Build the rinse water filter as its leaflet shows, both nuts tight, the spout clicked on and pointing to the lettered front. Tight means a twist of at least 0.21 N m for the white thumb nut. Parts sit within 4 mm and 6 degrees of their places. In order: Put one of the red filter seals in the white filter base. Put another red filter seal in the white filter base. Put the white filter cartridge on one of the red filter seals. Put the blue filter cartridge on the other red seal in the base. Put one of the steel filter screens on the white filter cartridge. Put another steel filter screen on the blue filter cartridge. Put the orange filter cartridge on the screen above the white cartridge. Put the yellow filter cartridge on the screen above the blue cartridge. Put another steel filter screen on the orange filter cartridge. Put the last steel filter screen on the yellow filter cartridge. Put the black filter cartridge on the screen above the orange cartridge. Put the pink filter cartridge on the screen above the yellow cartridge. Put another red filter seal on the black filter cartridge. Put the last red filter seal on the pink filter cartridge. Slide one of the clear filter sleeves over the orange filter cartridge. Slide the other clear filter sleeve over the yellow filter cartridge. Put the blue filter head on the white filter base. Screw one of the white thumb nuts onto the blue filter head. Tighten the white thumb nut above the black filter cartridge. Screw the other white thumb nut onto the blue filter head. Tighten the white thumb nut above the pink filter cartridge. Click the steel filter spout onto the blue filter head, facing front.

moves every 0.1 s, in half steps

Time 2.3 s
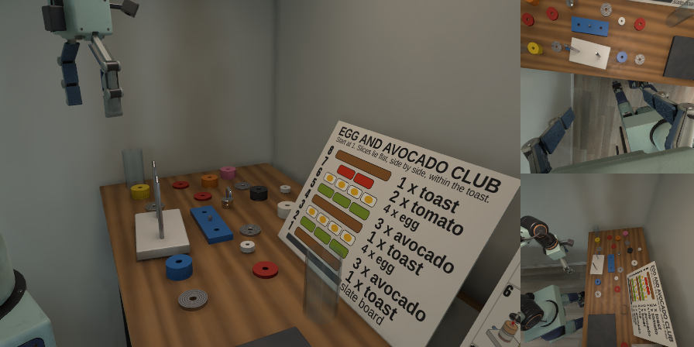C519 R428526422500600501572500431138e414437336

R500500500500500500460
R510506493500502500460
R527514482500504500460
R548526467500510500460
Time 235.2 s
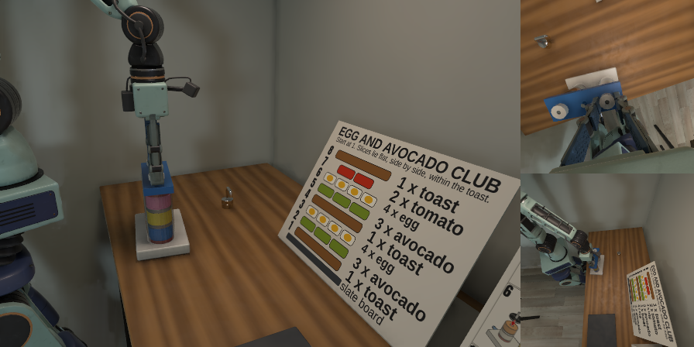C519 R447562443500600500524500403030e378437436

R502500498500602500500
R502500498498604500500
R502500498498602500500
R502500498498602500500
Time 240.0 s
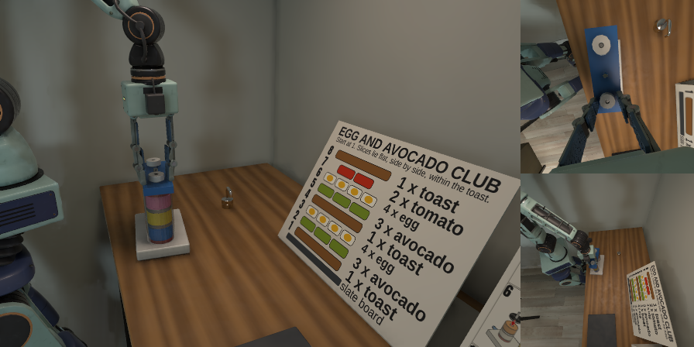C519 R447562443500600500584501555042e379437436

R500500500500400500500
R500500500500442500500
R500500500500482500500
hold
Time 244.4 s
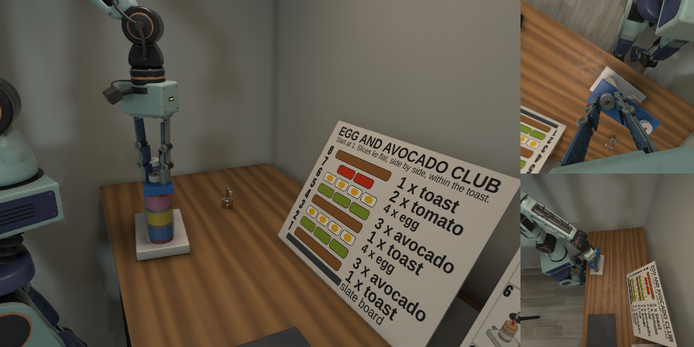C519 R447562443500600500407500536031e378437436

R502500498500526500500
R502500498500516500500
hold
hold
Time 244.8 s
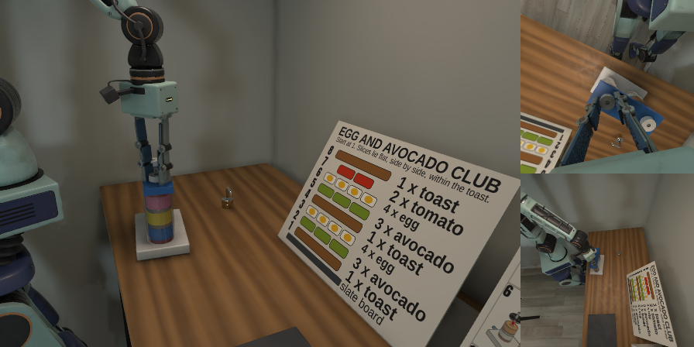C519 R447562443500600500410500545030e378437436

R502500500500502500518
hold
hold
hold
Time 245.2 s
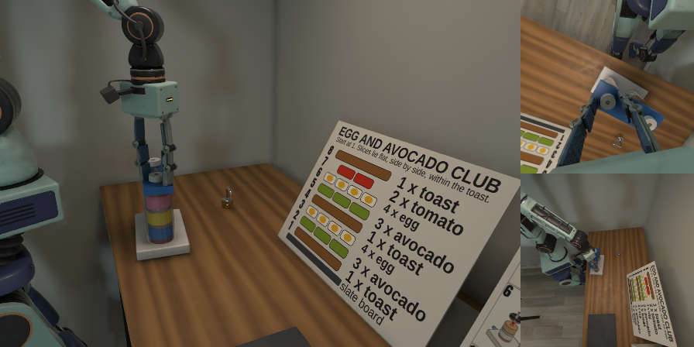C519 R447562443500600500411500545049e378437436

hold
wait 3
R505484508500490500500
R511468519500478500500
R516468529500464500500
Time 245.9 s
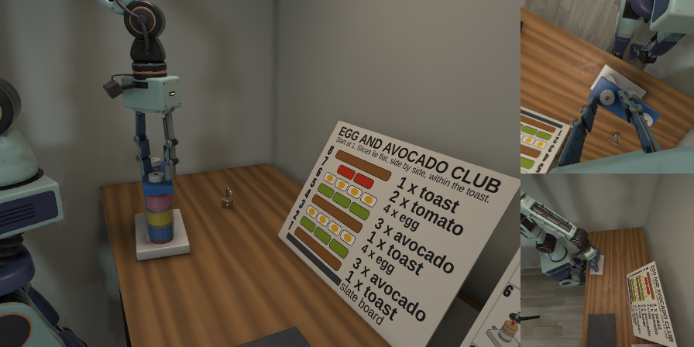C519 R448559444500600500409500541049e377437436

R519478535500450500500
R521486537500442500500
R521492535500440500500
R518498533500440500500
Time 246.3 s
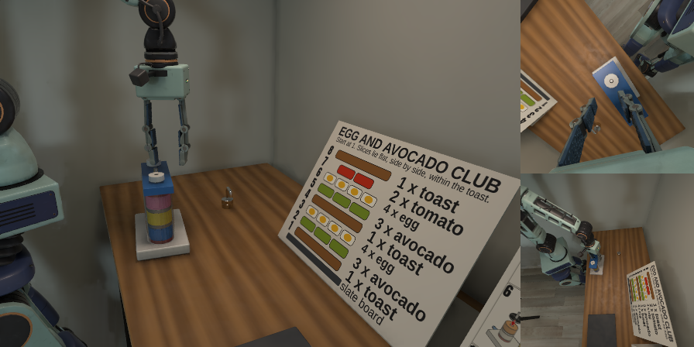C519 R453555453500600499400500498049e380437438

R516500533502438500500
R516502529502438500500
R516504527500438500500
R514506527500440500500
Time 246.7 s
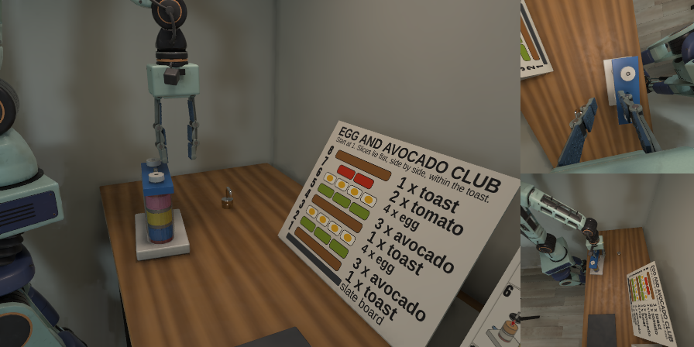C519 R456555459500600500412500452049e384438441

R514508527502438500500
R514512525502438500500
R516514525500438500500e526506504
R516514525500440500500e526506504
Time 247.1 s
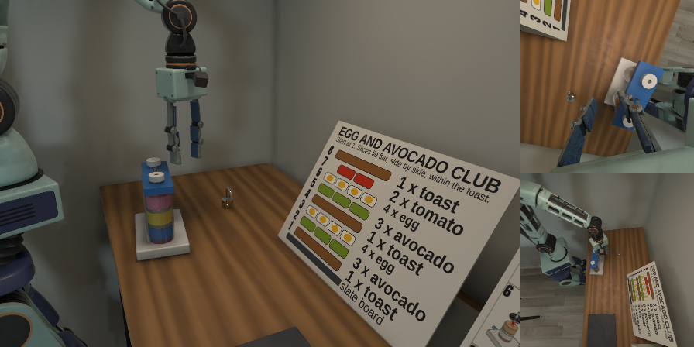C519 R459558466500600500444500417049e389439443

R514514523502440500500
R514514527502438500500
R514516525500438498500
R514516523500440498500
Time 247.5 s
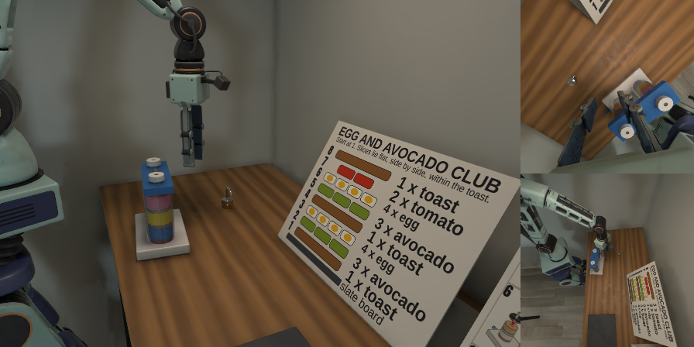C519 R462561471500600500488500401049e395441445

R514516525502438500500
R514518525502438500500
R514518523500440500500
R514516525500438500500
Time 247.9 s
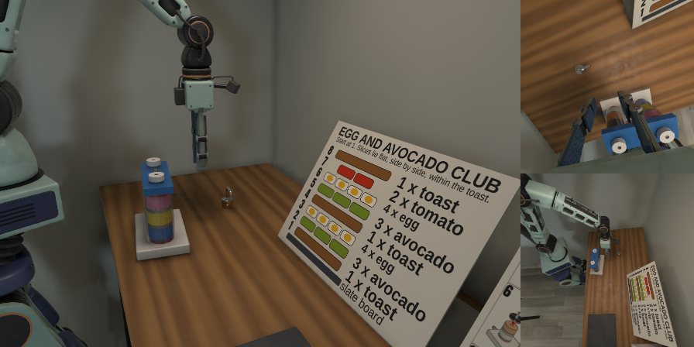C519 R465565476500600500534500406049e401443447

R514518527500438500500
R514518525500438500500
R514518525502438500500
R516518527502440500500
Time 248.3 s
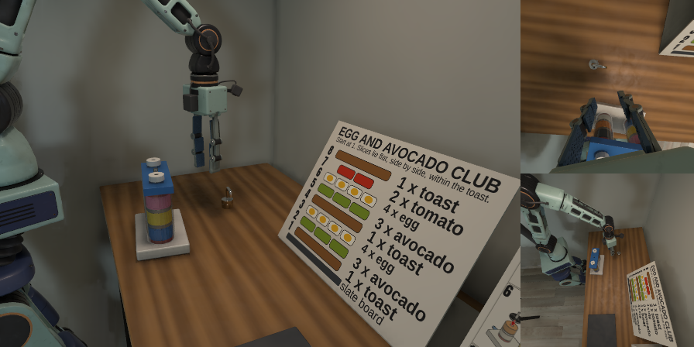C519 R468569482500600500574500433049e407445449

R516520527500440500500
R516520531500438500500
R516520531502438500500
R518522531502440498500
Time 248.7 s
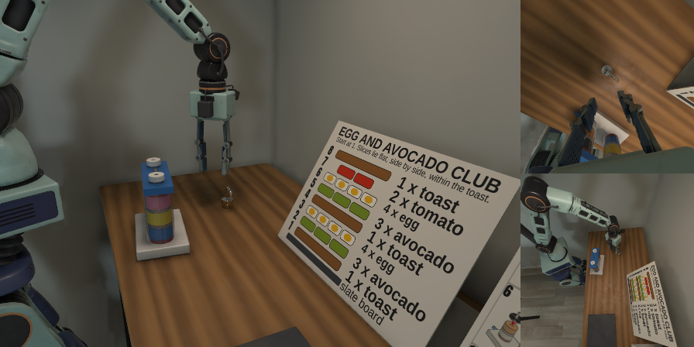C519 R472573489499600500597501474049e414449450

R518524533502440498500e538522501
R519526537500444500500
R521528535500450500500
R516528531502460500500
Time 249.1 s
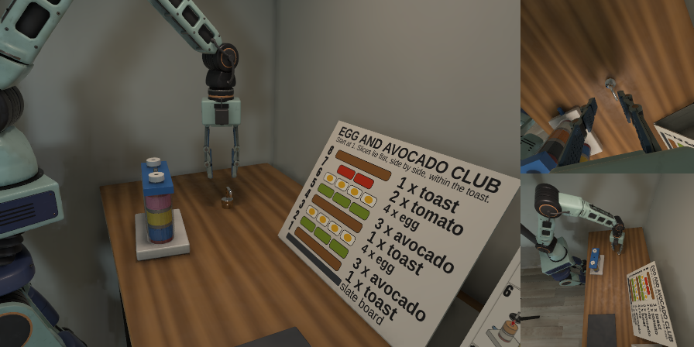C519 R476579497499600500599501517049e423455452

R512522523502472500500
R507512512500486498500
hold
hold
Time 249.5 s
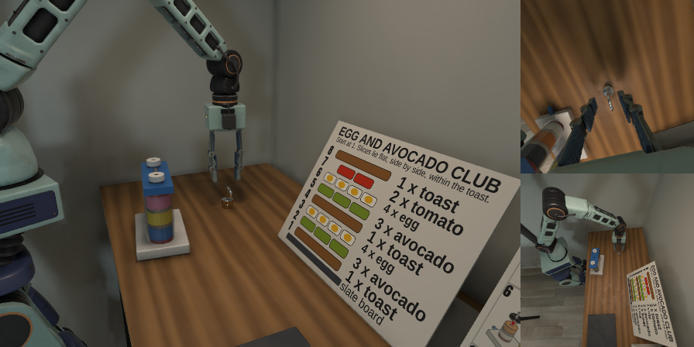C519 R478582500500600500595500530049e426458453

hold
hold
R500500500
R500510500
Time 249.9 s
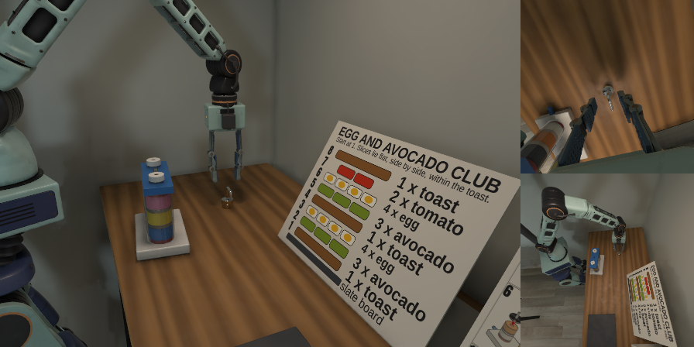C519 R478582500500600500596500529049e426458453

R504524502500502500500
R504540502
R502552502500502500500
R500556500
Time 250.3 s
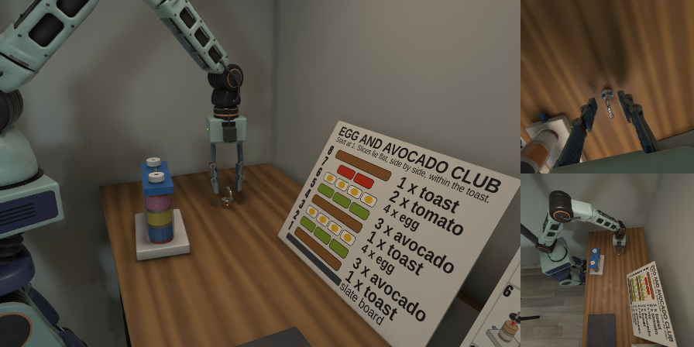C519 R478590500500600500596500528049e430462456

R500552500
R500542500
R500530500
R500516500
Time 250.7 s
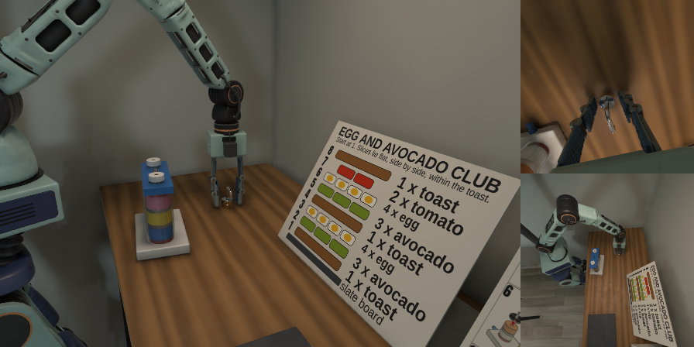C519 R478600500500600500596500528049e434466458

R500506500
hold
R500500500
hold
R500500500500500500469
hold
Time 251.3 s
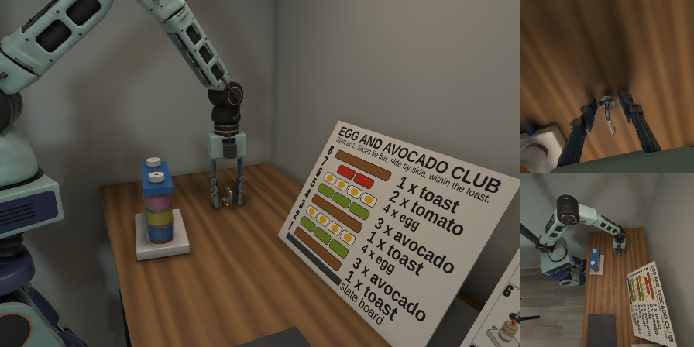C519 R478601500500600500596500528049e434467458

hold
hold
hold
hold
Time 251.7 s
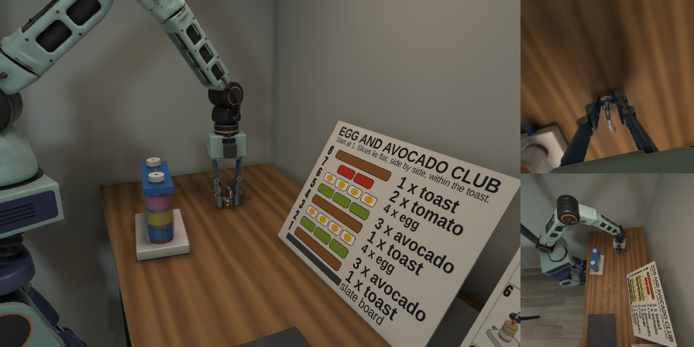C519 R478601500500600500596500528031e434467458

hold
hold
R496480494500504500500
R489458485500510500500
R474440468500522500500
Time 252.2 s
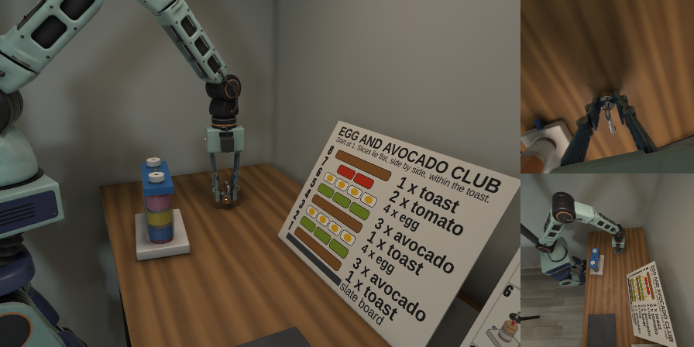C519 R477596499500600500597500524031e432463457

R463430455500534500500
R458424447500546502500
R456424445500554502500
R458430449500556502500
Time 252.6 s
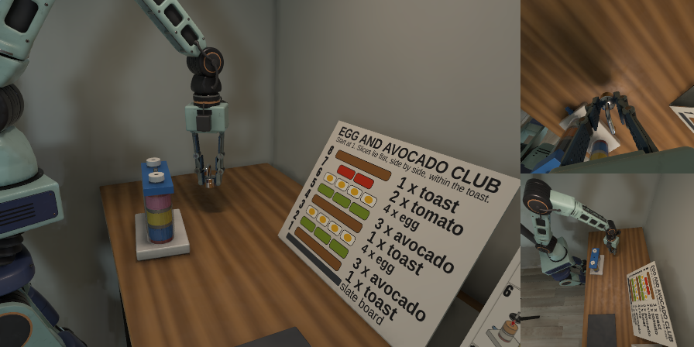C519 R468578486501600501599499486031e416450449

R458434451498558502500
R460436451498558502500
R463438455498558502500
R463438453500560502500
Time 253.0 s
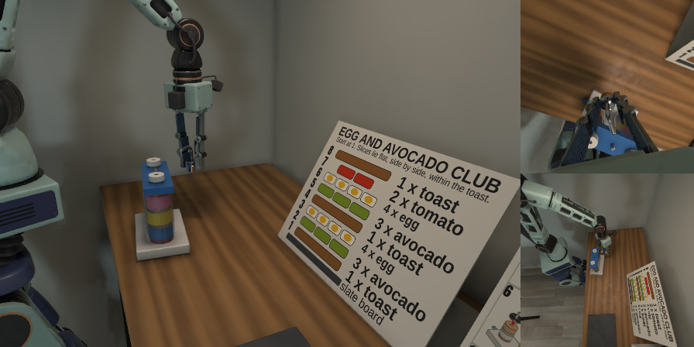C519 R459564476501600501583500445031e398441444

R463442453500558502500
R460452451498556502500
R458462449498556502500
R458480449498552502500
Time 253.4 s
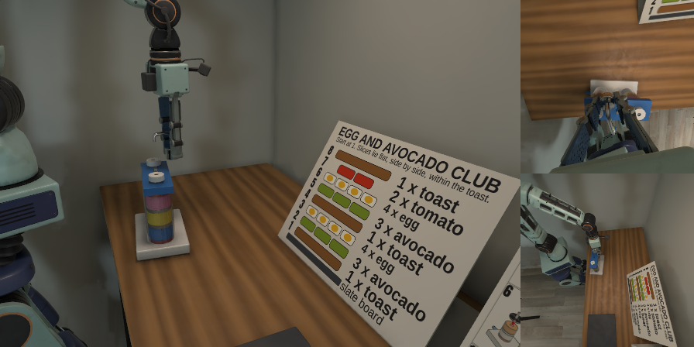C519 R450554464501600501552500415031e381437439

R458496449500546502500
R465506456500536502500
R476508468498522500500
R487506483498510500500
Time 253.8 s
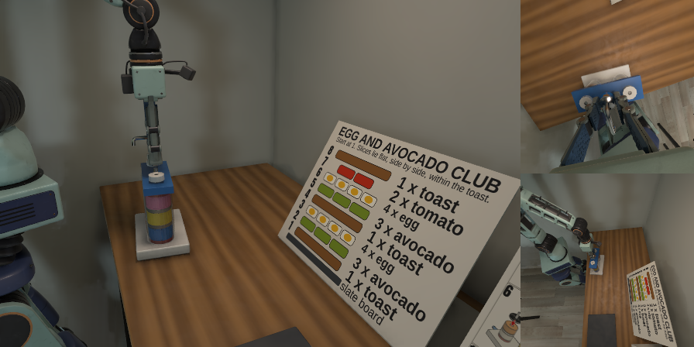C519 R444555456501600501532500405031e372437437

hold
hold
hold
R502504502500504500500
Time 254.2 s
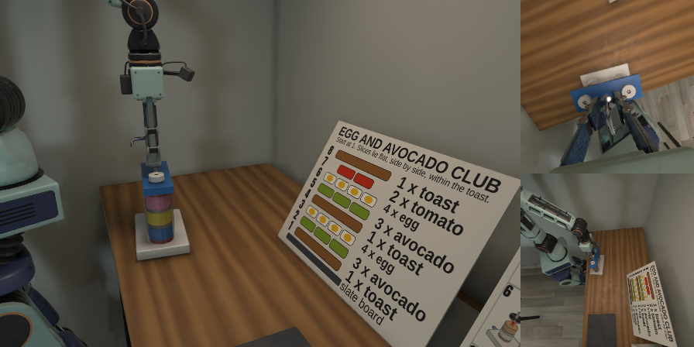C519 R443555455500600500530500405031e372437437

R504510502500506500500
R502512500
R500512500500502500500
R500512500
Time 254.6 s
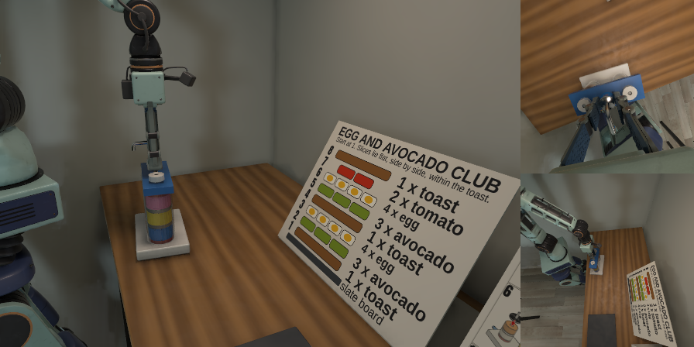C519 R444558456500600500527500404031e374437437

R500514500
R498512500
R498510500
R500508500
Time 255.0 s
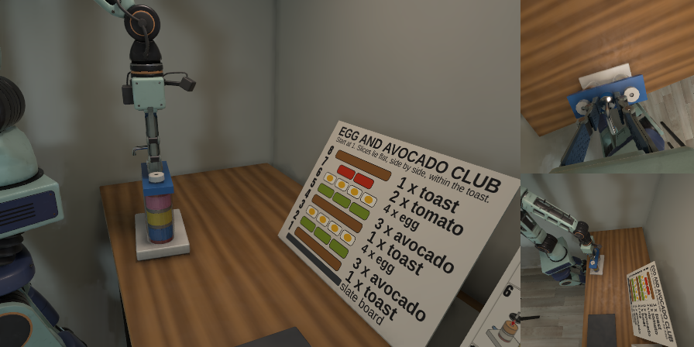C519 R444561456500600500528500404031e376437438

R500506498
hold
hold
R500500498
R500498498
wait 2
R500498498500500500515
